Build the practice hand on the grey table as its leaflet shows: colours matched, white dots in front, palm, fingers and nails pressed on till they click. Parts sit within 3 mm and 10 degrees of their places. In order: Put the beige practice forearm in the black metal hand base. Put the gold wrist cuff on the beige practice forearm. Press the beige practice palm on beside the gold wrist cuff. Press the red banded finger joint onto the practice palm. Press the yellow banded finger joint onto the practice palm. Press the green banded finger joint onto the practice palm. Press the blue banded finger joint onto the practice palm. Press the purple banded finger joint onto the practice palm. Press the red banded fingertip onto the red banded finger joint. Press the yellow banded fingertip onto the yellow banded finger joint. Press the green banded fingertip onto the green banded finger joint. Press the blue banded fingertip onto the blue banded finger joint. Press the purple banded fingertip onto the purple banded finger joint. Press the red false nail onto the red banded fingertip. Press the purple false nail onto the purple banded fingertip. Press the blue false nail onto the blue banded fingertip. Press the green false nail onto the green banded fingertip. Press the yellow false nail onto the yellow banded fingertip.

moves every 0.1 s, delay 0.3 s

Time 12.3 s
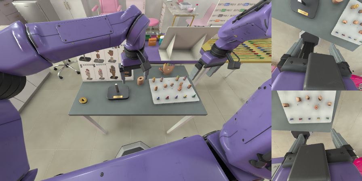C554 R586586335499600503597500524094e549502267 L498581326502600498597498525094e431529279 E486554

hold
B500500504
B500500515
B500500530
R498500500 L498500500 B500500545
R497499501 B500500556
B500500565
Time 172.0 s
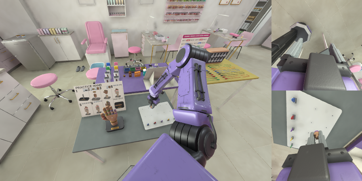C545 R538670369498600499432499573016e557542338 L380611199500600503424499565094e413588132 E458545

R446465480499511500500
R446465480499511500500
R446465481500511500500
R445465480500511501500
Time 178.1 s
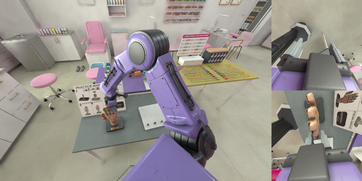C545 R466640343497600499478500598028e510524312 L380610199501600503424499565094e413588132 E458545

R541491498
R554512499
R557523500
R556529500
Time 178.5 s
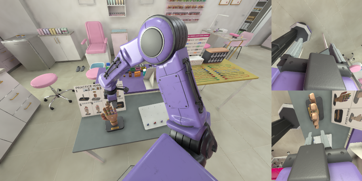C545 R470627343497600500478500598028e518517308 L380611199501600503424499565094e413588133 E458545

R554531500500499500500
R553533499
R553534498
R551535497
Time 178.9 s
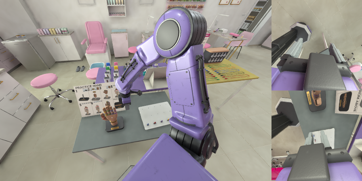C545 R491635343497600499478500598028e526514310 L380610199500600503424499565094e413588132 E458545

R548535498
R548536499
R548536499
R547536498
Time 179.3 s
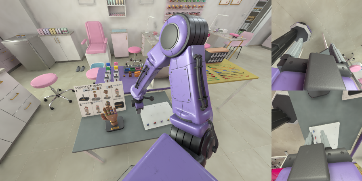C545 R510648342496600499477500597028e532517316 L380610199501600503424499565094e413588132 E458545

R545536498
R542536498
R538535499
R532533499
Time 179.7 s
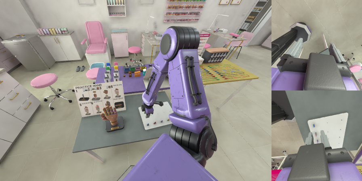C545 R527662342496600499477500597028e535525326 L380611199501600503424499565094e413588132 E458545

R526530500
R519526500
R513522500
R508517500
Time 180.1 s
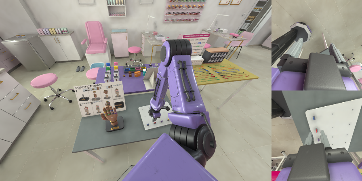C545 R541675341496600499477500597028e538536335 L380610199500600503424499565094e413588132 E458545

R504512500
R502507500
hold
R500501500
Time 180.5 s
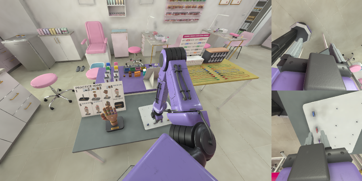C545 R545683341497600499477500597028e540544340 L380610199500600503424498565094e413588132 E458545

hold
hold
R500506500500499500492
R501512500
R501516500500500500500
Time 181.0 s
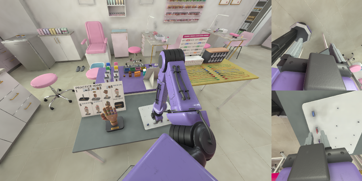C545 R546684341497600499477500597028e539546341 L380610199500600503424499565094e413588132 E458545

R501515500
R500512500
R500508500
R500505500
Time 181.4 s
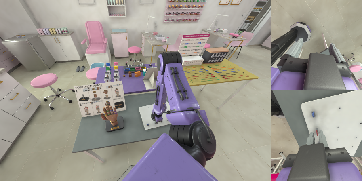C545 R546688341497600499477500597020e538550342 L380610199500600503424499565094e413588132 E458545

hold
hold
hold
hold
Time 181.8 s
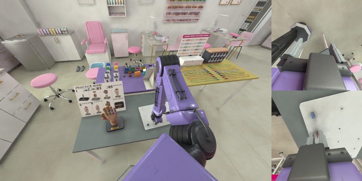C545 R546691341497600499477500597020e537553343 L380611199500600503424499565094e413588132 E458545

hold
hold
R500500500500500500480
hold
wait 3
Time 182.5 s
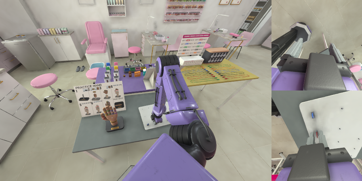C545 R546691341497600499477500597005e537554343 L380611199500600503424499565094e413588132 E458545

hold
R500494500
R499484500
R493471500
R484461500
R474455499
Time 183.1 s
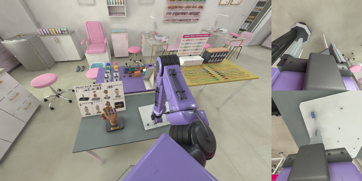C545 R546690341497600499477500597001e538553343 L380610199500600503424499565094e413588132 E458545

R467453498
R462454498
R459455499
R457456499
